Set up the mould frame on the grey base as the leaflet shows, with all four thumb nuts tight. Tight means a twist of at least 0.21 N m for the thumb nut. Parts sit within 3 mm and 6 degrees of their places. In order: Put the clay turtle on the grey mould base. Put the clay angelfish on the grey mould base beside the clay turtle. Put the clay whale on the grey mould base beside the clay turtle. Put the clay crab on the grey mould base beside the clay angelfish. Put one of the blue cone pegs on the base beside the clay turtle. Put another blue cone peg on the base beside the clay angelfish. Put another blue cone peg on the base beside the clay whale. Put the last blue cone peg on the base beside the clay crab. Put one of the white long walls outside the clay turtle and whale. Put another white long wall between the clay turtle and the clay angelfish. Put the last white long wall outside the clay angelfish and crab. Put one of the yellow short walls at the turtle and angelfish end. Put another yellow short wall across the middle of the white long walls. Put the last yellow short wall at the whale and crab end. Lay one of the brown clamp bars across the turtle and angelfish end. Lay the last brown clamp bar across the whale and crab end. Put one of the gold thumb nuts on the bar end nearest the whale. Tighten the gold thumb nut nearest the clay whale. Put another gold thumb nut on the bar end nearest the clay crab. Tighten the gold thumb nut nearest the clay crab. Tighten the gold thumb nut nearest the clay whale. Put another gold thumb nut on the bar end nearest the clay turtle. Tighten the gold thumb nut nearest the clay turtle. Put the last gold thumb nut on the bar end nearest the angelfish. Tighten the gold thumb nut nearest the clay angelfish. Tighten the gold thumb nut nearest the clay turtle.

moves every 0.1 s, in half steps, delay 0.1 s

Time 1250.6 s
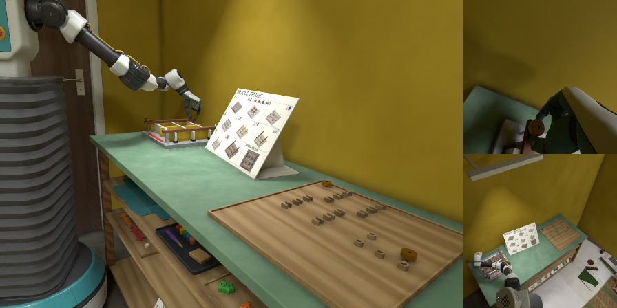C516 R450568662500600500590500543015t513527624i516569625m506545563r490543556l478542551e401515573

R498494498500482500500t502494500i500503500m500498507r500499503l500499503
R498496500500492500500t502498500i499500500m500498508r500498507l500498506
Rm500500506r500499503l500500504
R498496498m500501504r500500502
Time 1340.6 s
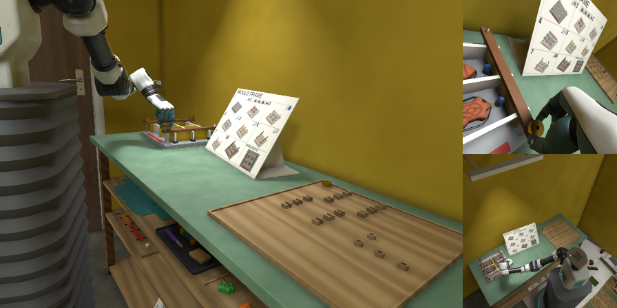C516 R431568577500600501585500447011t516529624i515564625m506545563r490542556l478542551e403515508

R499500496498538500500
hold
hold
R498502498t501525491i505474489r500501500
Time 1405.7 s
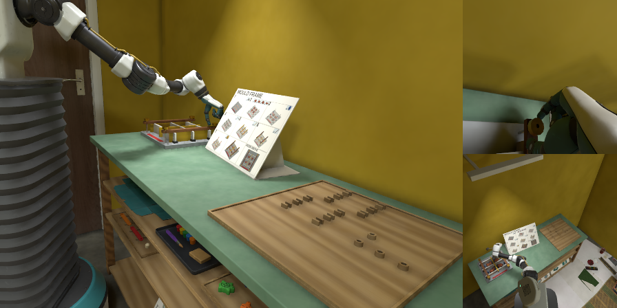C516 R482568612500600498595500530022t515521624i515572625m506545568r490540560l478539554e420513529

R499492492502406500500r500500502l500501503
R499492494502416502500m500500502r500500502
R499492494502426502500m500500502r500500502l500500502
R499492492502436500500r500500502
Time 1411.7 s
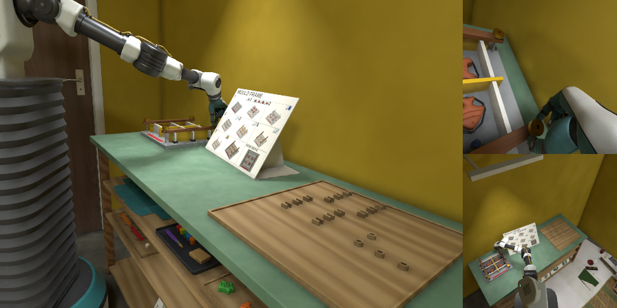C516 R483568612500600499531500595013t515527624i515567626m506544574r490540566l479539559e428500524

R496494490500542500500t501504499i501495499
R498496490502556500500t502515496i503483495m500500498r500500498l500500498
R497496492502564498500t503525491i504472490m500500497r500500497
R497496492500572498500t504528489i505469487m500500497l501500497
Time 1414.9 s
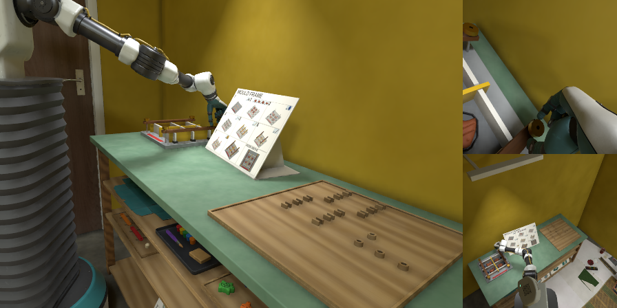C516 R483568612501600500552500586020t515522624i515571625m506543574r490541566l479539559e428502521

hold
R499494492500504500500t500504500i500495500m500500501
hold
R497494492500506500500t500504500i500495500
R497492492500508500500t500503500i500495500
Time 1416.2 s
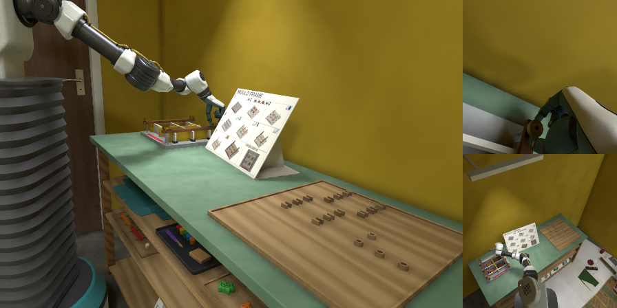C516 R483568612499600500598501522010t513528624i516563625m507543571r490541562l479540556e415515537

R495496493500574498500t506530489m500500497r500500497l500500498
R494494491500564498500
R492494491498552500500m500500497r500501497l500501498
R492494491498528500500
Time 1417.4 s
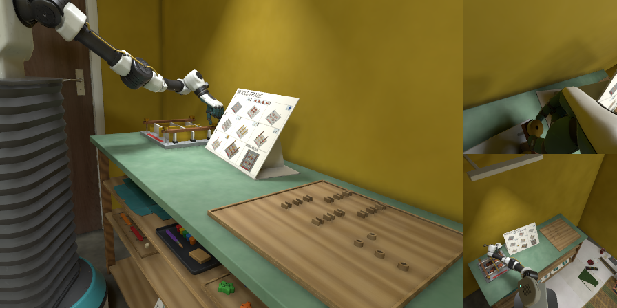C516 R483568612500600499598500478014t514526624i515567626m507544565r490542557l478541552e409515550

R499496492500418500500i500505500m500500505r500500504l501499504
R497494492500402500500t501498500i500503500m500500506r500499503l500499503
R497494492500394502500m500500506r500499506l501498505
R499492492502400502500m499500504
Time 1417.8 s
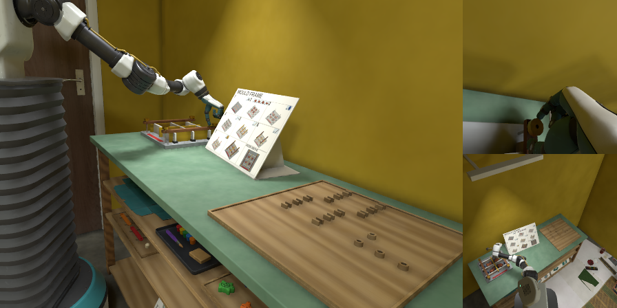C516 R482568612500600498592500539020t515522624i515571626m507543571r490541561l478540556e420513529

R499492492502410500500r500499504
R499492492502418500500m500500502r500500502l500500502
R499492492502426500500
R499492492502436502500r500500501
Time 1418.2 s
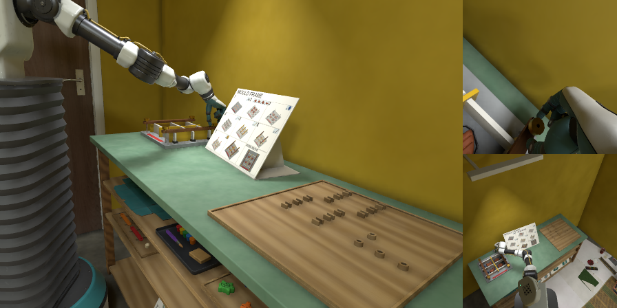C516 R482568612501600498560501580020t515522624i516572626m506543574r490540565l479539559e428503521

R499494492502440502500
R497492492502446500500
R495494493502468500500
hold
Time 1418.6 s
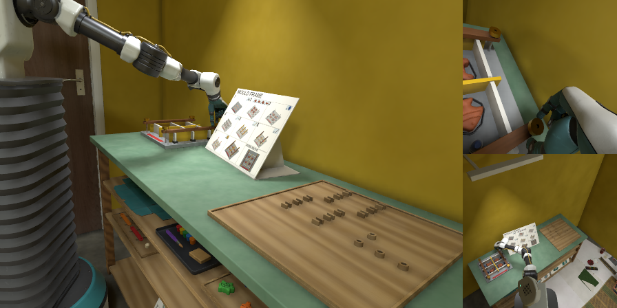C516 R483568612500600499523500597020t515522624i516572626m506543574r490540566l479539560e429500525

R494494491500498500500
hold
hold
R497496492502502498500t500502500i500497500
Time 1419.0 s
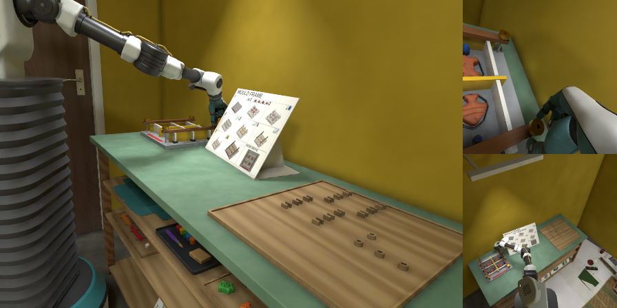C516 R483568612500600499522501597020t515522624i516572626m506543574r490540566l479539560e429500525

R497496494502504498500t500504500i500495500
R495496495500506500500t500504500i500495500
R495494495500508500500t500504500i500494500
R497494492500516500500t500503500i500497499
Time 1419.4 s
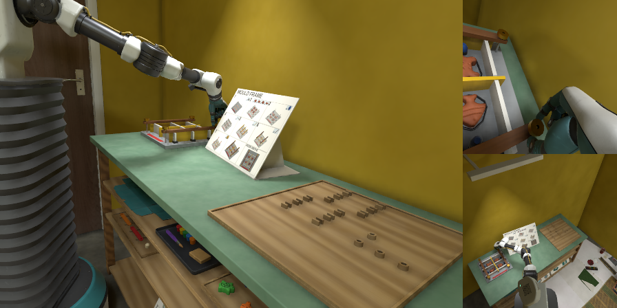C516 R483568612500600499526501597014t515526624i516567626m507543574r490540566l479539560e428500525

R496494490500526498500t500503500i500500499
R496494490500542498500t500505499i500492498m500500499
R496494490502556498500t501516495i502480494m500500497r500500497l500501498
R497496492502562500500t503526490i505470488l501500497
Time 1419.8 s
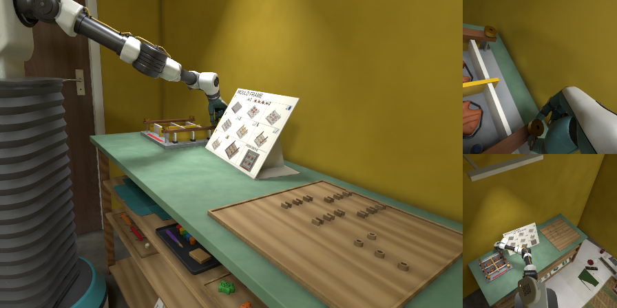C516 R483568612500600499545501589011t515528624i515566625m507543574r490540566l479539560e428502522

R497496492502570500500t504528489i506469487m500500497r500500497l501501497
R497496492500584500500i506469487m500500497r500500497l501501498
R497496494500596498500m500500497r500500497l501500498
R497496494500604498500m500500497r500500497l500500498
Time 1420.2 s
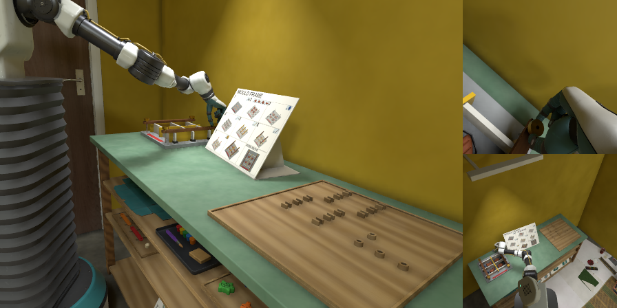C516 R483568612500600499583500556010t516529624i515564625m507543570r490540562l479540556e422511527

R497496494500606500500t502529489m500500497r500500497l500500498
R495496493500592500500
R495496493500574500500i505472488m500500497r500501497l500501498
R494496491498564498500
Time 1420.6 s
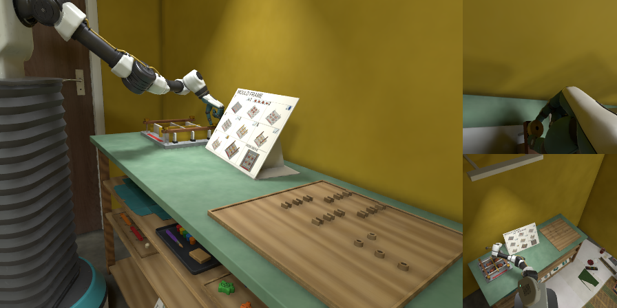C516 R483568612500600500600500493010t515528624i515563625m507543566r490540559l479540554e411516546

R492496491498552498500
Rm500501498r499501499l500501498
R492496491500510500500
Rt507529489i503471487r500502499
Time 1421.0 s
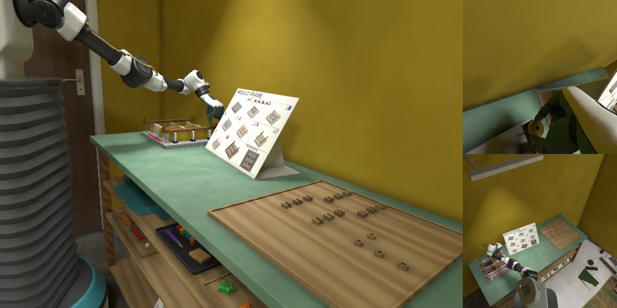C516 R483568612500600499594500465010t512528624i517563625m507544563r490541556l478542551e406512557

hold
Rt506524492i502476491
R492496491500496500500t501509498i500491498r499500500
R492496491500492500500t499499500i501501500r499499500
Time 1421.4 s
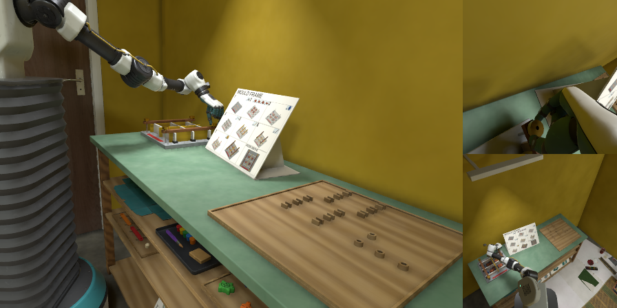C516 R483568612500600499593500464011t514528624i516564626m507544563r490543556l478542551e406512557

R494496491502480500500t498497500i501502500
R496496490502466500500t499495500i501504500
R499496492502442500500t501494500i500505499m500499505r500500502l500500503
R499494494502422500500t502496500i499505499m500498507r500499506l500499503
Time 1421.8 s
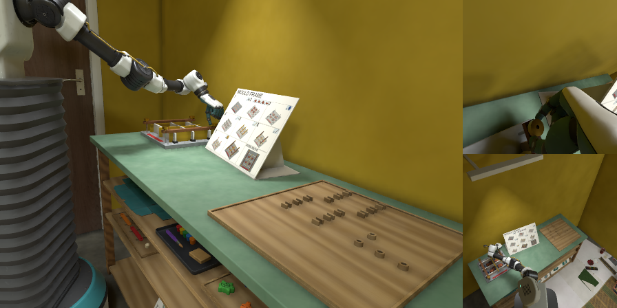C516 R483568612500600499598500482017t512524624i517569626m507544563r490542556l478542551e410516546

R499494494502410500500i498502500m500499507r500499505l501498506
R499494492502404500500t501500500m499500506l500499503
R499494492500402500500r501498503
R499492492500402500500m500501503r501499503l500500502
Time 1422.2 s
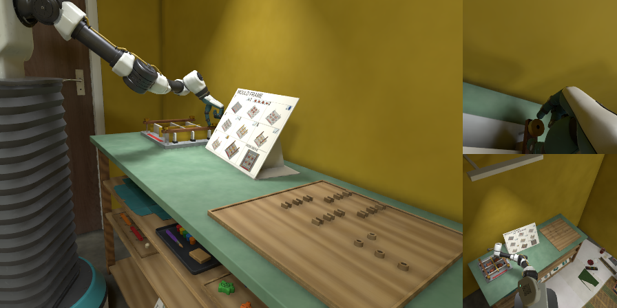C516 R482568612500600498587500550020t514522624i515572626m506543573r490540562l478540556e422511526

R499490494502412500500r500499503
R499490494504422499500r500501503l501499503
R499494492502432502500
R499494492502436502500
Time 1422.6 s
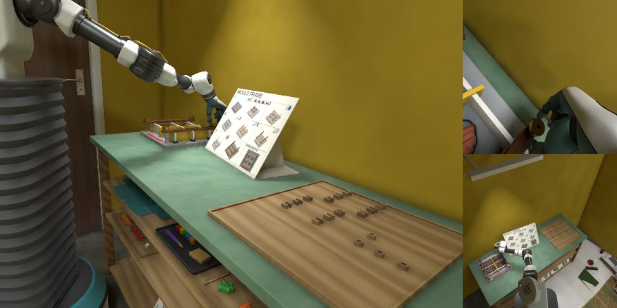C516 R483568612501600499548501588020t514522624i515572626m507544574r490540566l479539559e428502522

R497492492502440500500
R497492492500440500500
R494492491500452500500
R489494494502474502500
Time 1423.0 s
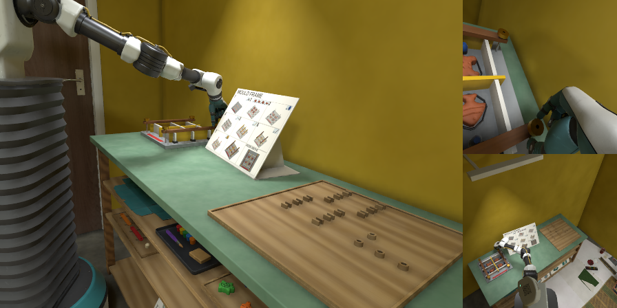C516 R483568612500600499514501599020t514522624i515572626m507544574r491540566l479539559e427500530

hold
hold
R494494491500500498500
hold
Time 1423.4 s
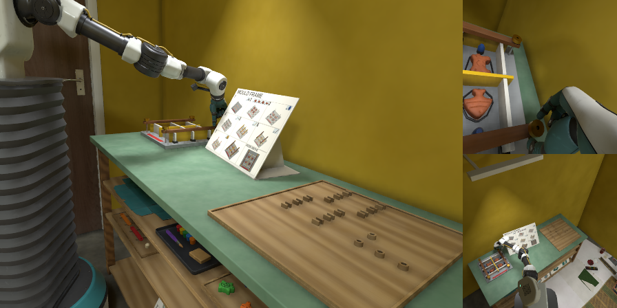C516 R483568612500600500507500600020t514522624i515572626m507544574r491540566l479539559e427500531

hold
R492494491500502500500t501504501i500494500
R492494491500504500500
R494494491502506498500t501504500i500494500
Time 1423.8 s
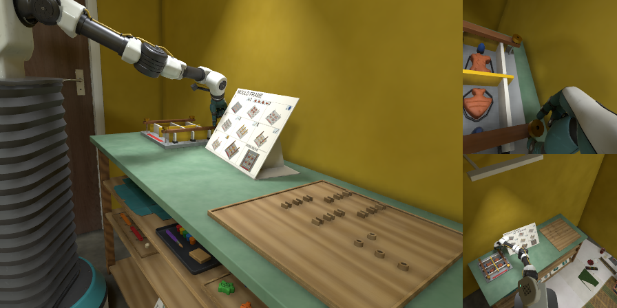C516 R483568612500600499507501600017t515524625i515569626m507544574r491540566l479539559e427500531

R494494491502508498500t500506500i500494500
R494494489500516498500i500499500
R496494488500526500500t500506499i501492498
R496496490500542500500t502516494i503480493m500500498r500500497l500500498
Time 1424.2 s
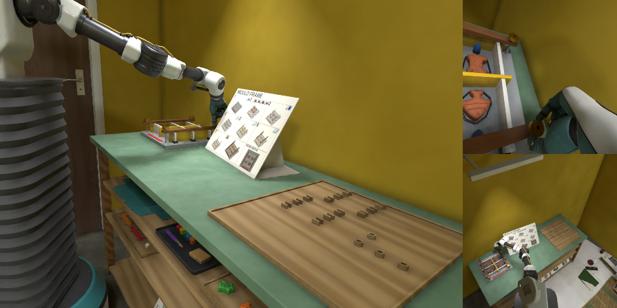C516 R482568612501600499515501599012t515528625i515567626m507544574r491540566l479539559e428500527

R496496490500554500500t504526490i505470488m500500497
R496494490500560498500t504529489i505468486m500500497r500500497l501500497
R496494490502564498500t504529489i506468486m500500497r500500497
R497494492502568498500m500500497l501501498
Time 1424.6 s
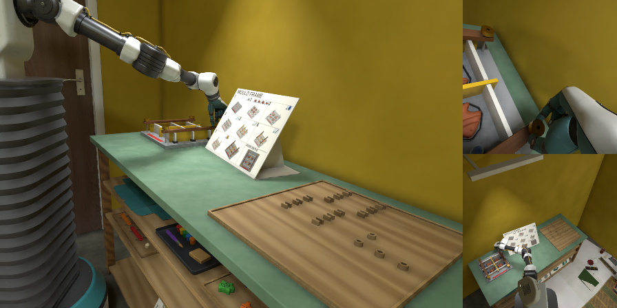C516 R483568612500600499549501587010t515529624i515565626m507544571r491540563l479539557e428503522

R497494492500574498500m500500497r499500497l500500498
R497496492500584498500m500500497r499500497l500500498
R497496492500594500500
R497496492500598500500m500500497r500501497l500501498
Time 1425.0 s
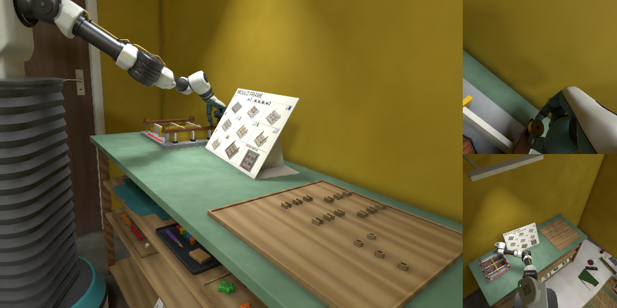C516 R483568612500600500586500551010t514529624i516565626m507544567r490540560l479540554e421512527

R497496492500600500500
R495496493500588498500m500500497l500501498
R494496491498574498500
R494496491498564500500t505530488m500501498r500501499l500501499
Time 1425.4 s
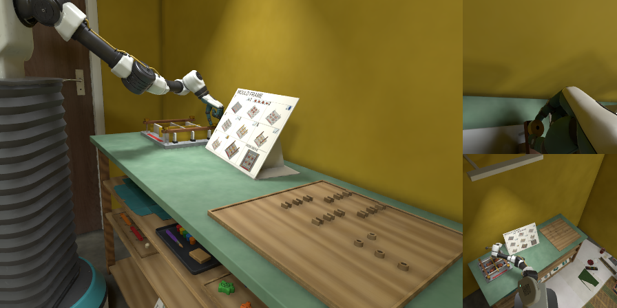C516 R483568612500600500599500489010t515529624i516564626m507544564r490541557l478541552e410516547

R492494491498546500500
hold
Rr500501499
hold
